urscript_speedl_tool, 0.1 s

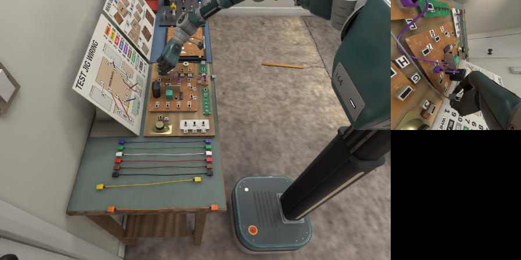R -143 700 807, -67 74 -1, 2 0 -100, 3, tips 13 34 124, 16 58 126, 7 45 63, -10 42 56, -22 42 51. Base. Camera 1550, 1 82 57, 100 -1 0

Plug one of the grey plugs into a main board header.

speedl(in_tool([0.008, -0.006, 0.024, 0.00, 0.00, 0.00]), a=5)
rq_move(254)
set_thumb([0.000, 0.000, 0.000])
set_index([0.000, 0.000, 0.000])
set_middle([0.000, 0.000, 0.000])
set_ring([0.000, 0.000, 0.000])
set_little([0.000, 0.000, 0.000])
set_base([0.000, 0.000, 0.00])
